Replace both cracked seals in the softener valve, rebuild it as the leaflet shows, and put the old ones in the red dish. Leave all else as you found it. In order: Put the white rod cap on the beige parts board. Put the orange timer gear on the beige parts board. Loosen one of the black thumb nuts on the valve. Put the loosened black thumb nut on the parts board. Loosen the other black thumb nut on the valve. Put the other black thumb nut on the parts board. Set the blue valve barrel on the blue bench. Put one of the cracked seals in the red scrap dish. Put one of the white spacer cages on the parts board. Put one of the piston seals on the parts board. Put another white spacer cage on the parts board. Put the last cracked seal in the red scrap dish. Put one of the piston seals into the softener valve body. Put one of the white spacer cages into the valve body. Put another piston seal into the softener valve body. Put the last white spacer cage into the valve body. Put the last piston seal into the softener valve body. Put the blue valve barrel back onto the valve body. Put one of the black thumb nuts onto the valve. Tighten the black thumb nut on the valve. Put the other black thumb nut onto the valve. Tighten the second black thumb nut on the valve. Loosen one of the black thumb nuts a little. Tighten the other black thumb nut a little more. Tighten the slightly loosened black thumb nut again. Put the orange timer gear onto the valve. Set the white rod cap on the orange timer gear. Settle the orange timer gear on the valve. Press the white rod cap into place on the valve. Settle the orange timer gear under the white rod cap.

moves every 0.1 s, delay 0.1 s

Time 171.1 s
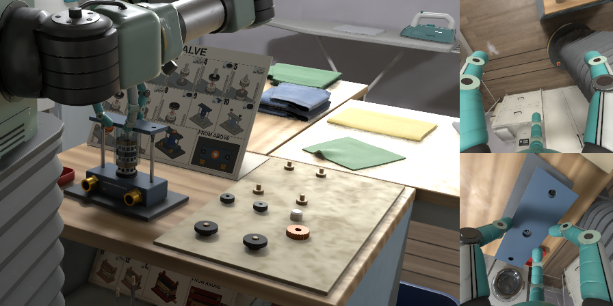C519 R455600576500600499448499414052t500453646i523516644m477515645e509531533 L348564556500600500599500485142t500582647i571459647m429459647e284524534

R501490499
R501490499
R501491499i481487490m518487490
R501491499
R501491499
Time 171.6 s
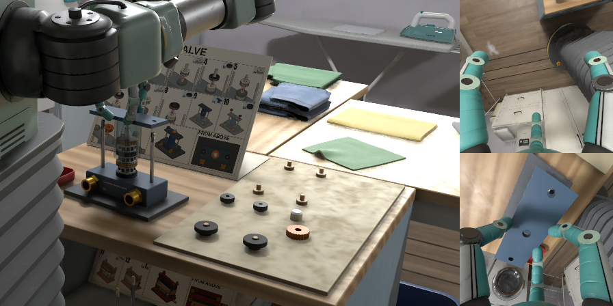C519 R455597576500600499448500414048t500454647i518517643m482517643e509529532 L348564556500600500599500485142t500582647i571459647m429459647e284524534

R500491498i488484493m512484492
R500492498i491483494m510483493
R500491498
R500491498
R500491498i491482493m509482493
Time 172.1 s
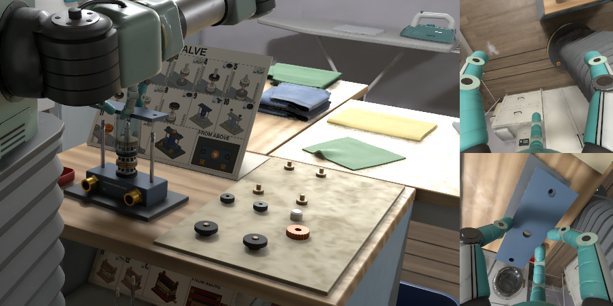C519 R455594576500600500448500414047t500454647i517517643m483517643e509528532 L348564556500600500599500485142t500582647i571459647m429459647e284524534

R500492498
R500492498i492482493m508482494
R500492498
R500491498
R500491498i493481493m507481493
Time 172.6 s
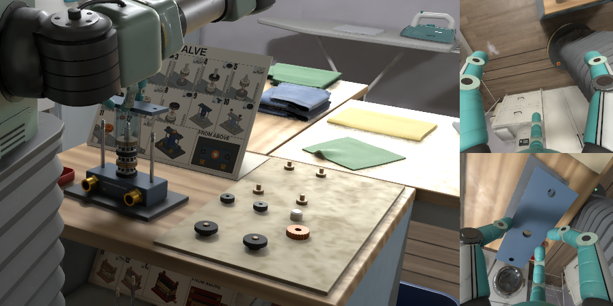C519 R455591576500600499448500414047t500454647i517517643m483517643e509525531 L348564556500600500599500485142t500582647i571459647m429459647e284524534

R500491499
R500491499
R501491499
R501491498i494481494m506481494
R501492498
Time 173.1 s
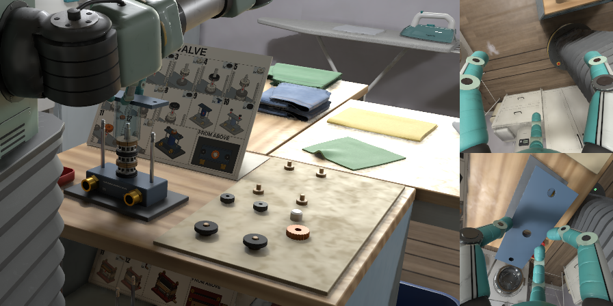C519 R455587576500600500448500414047t500453647i518516643m483516643e509523531 L348564556500600500599500485142t500582647i571459647m429459647e284524534

R501492499
R501492499
R501491499i495481494m505481494
R500491498
R500491498i496481494m504481494
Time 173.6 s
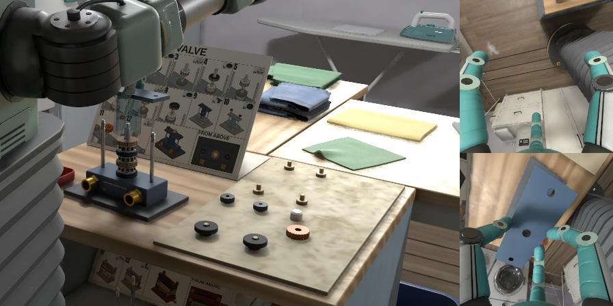C519 R455585576500600500448500414047t500453647i518516643m483516643e509522530 L348564556500600500599500485142t500582647i571459647m429459647e284524534

R500492498
R501492499
R501492499m503481495
R501492499i497481495
R500492498
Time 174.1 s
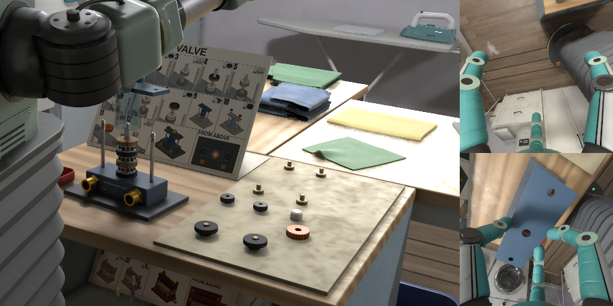C519 R455581576500600499448500414047t500453647i518516643m482516643e508520530 L348564556500600500599500485142t500582647i571459647m429459647e284524534

R500491498
R500491498t500530492i498480495m502480495
R500492499
R501492499
R501492499
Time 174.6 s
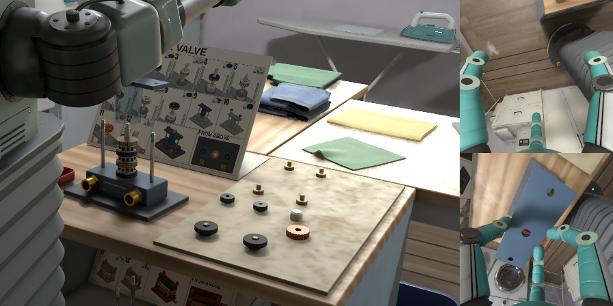C519 R455578576500600500448500414047t500452647i518515643m482515643e508518530 L348564556500600500599500485142t500582647i571459647m429459647e284524534

R501491498
R500491498
hold
hold
hold
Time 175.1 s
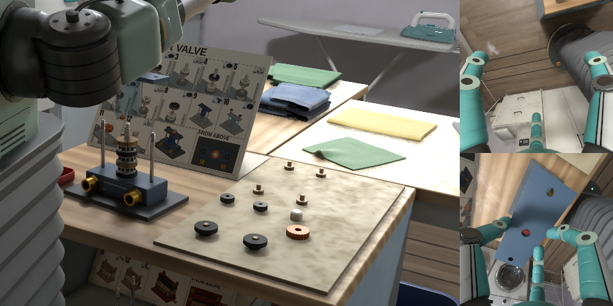C519 R455576576500600500448500414047t500452647i518515643m482515643e508516529 L348564556500600500599500485142t500582647i571459647m429459647e284524534

R505499504
R510499510
R517500517
R521500521
R524500523501500500500
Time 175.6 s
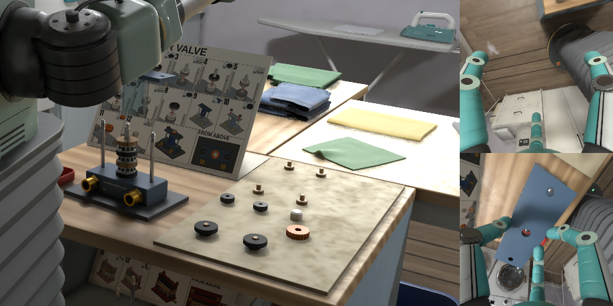C519 R459576582500600499448499414047t500452647i518515643m482515643e507517530 L348564556500600500599500485142t500582647i571459647m429459647e284524534

R525499524
R525498524
R523498524
R522500522
R520504520
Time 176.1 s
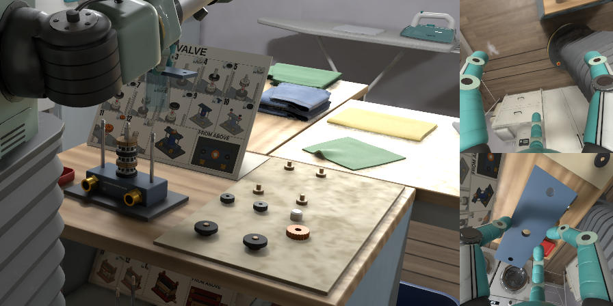C519 R469576594500600500448500414047t500452647i518515643m482515643e504518532 L348564556500600500599500485142t500582647i571459647m429459647e284524534

R518508517
R516512515
R514516512
R511520510
R509525506
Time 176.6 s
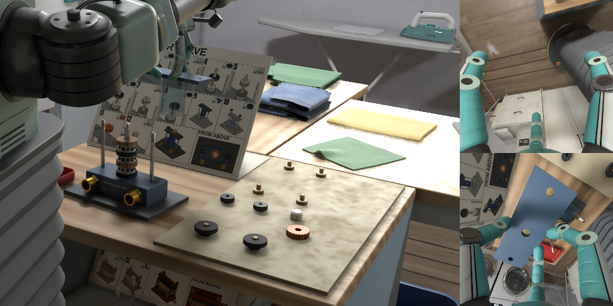C519 R476583602500600500448500414047t500452647i518515643m482515643e502523535 L348564556500600500599500485142t500582647i571459647m429459647e284524534

R507527504
R504530502
R501532501
R500534500
R500534498
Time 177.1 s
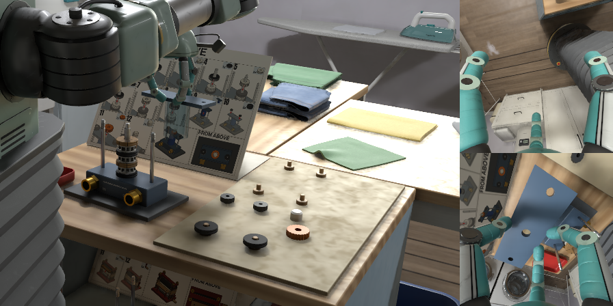C519 R477597604500600500448500414047t500452647i518515643m482515643e502531537 L348564556500600500599500485142t500582647i571459647m429459647e284524534

R500534498
R500534498
R500532498
R500527498
R500520498
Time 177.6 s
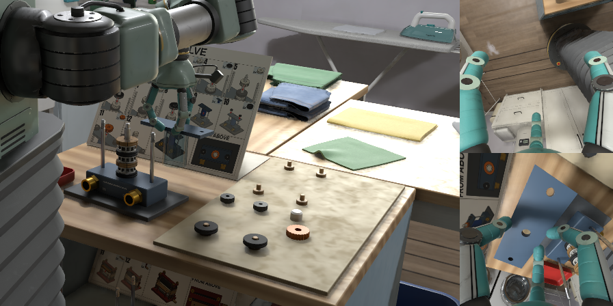C519 R477613604500600500448500414047t500452647i518515643m482515643e502541538 L348564556500600500599500485142t500582647i571459647m429459647e284524534

R500514499
R500507498
hold
hold
hold
hold
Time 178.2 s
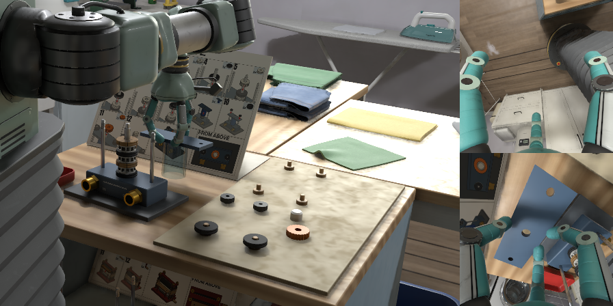C519 R477617603500600500448500414047t500452647i518515643m482515643e502543538 L348564556500600500599500485142t500582647i571459647m429459647e284524534

R500500498
R500501498
R500502498
R500501498
R500502498i498481495m501481495
R500502499
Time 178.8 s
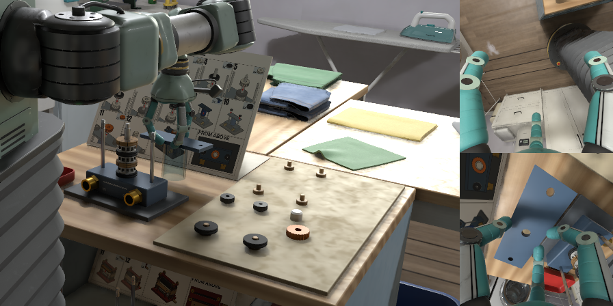C519 R477618603500600500448500414047t500452647i518515643m482515643e502544538 L348564556500600500599500485142t500582647i571459647m429459647e284524534

R501502499
R501501499
R501502498
R500502498
R500502498
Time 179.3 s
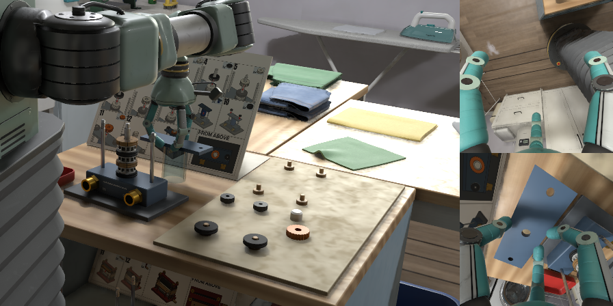C519 R477620604500600500448500414047t500452647i518515643m482515643e502545538 L348564556500600500599500485142t500582647i571459647m429459647e284524534

R500501498
R500501498
R500502498
R501503499
R501498498
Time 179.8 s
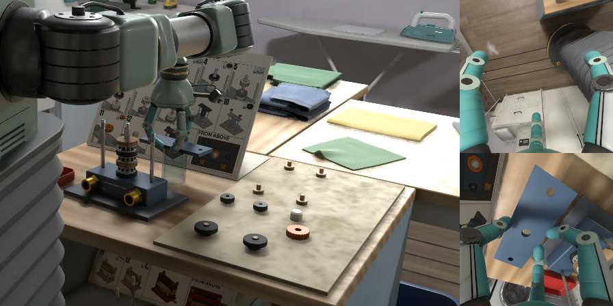C519 R477620603500600500448500414047t500452647i518515643m482515643e502546538 L348564556500600500599500485142t500582647i571459647m429459647e284524534

hold
hold
hold
hold
hold
Rt500516497i498492498m502493498
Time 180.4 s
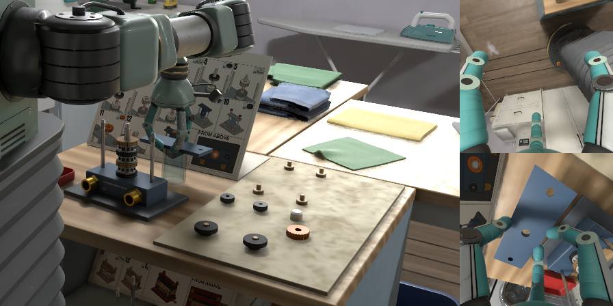C519 R477620603500600500448500414048t500452647i518515643m482516643e502545538 L348564556500600500599500485142t500582647i571459647m429459647e284524534

Rt500501500i499500500m501500500
Rt500499500i501501500m499501500
Rt500498500i503501500m497500500
Rt500497500i504501500m496501500
Rt500493500i514505502m486505502
Rt500486500i528512502m471512502
Rt500491500i523509502m476509502
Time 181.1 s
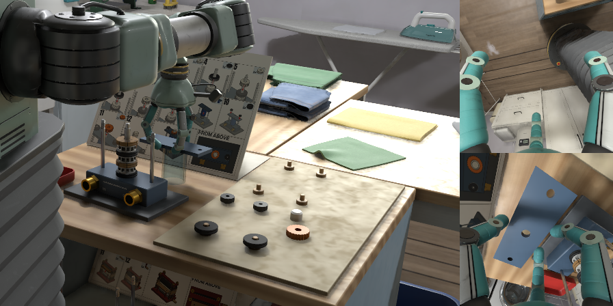C519 R477620603500600500448500414075t500442647i532522646m468522646e502545538 L348564556500600500599500485142t500582647i571459647m429459647e284524534

Rt500499500m486505501
Rt500505499
Rt500507499
Rt500506500m499500500
hold
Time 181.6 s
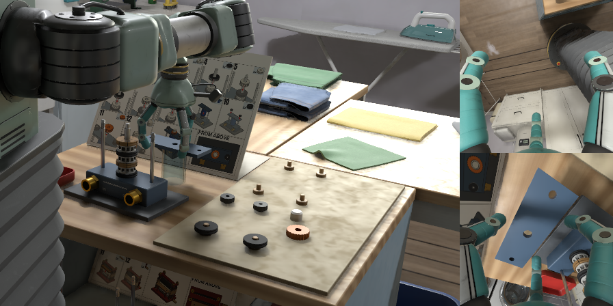C519 R477620603500600500448500414092t500444646i546527646m454527647e502545538 L348564556500600500599500485142t500582647i571459647m429459647e284524534

hold
R500491499
R500482499i499499500m501499500
R500470499i500499500m500499500
R501463498m499500500
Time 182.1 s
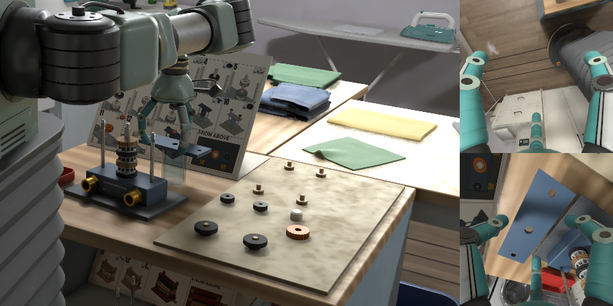C519 R477615604500600500448500414091t500446647i546527646m454526647e502542538 L348564556500600500599500485142t500582647i571459647m429459647e284524534

R501458498m500501500
R500459497i499499500m501500500
R497463494t500504500i493496500m506497500
R492468490t500503500i497498500m503498500
R487475485t500505500i494497500m506497500
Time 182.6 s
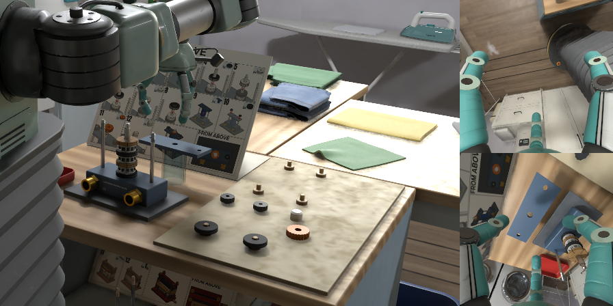C519 R476598602500600500448500414084t500449647i542524646m457525647e503532537 L348564556500600500599500485142t500582647i571459647m429459647e284524534

R482482480t500512499i486492498m514492498
R478489474t500501500i499500500m501499500
R474494470t500508499i491495499m509495499
R473496469t500501500i503502501m498501501
R473496469t500503500i499499501m502499500
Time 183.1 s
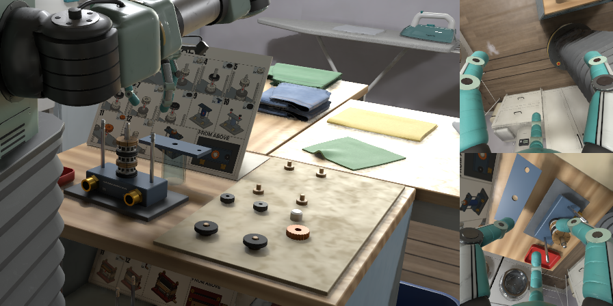C519 R467594591500600501448501414064t500458646i534519646m466520646e507528533 L348564556500600500599500485142t500582647i571459647m429459647e284524534

R473496469t500502500i498498500m503498500
R474499470t500508499i488493498m511493498
R480506476t500502500i498499500m502499500
R488514485t500508499i491495498m508495498
R495517492t500499501i505503501m495503501
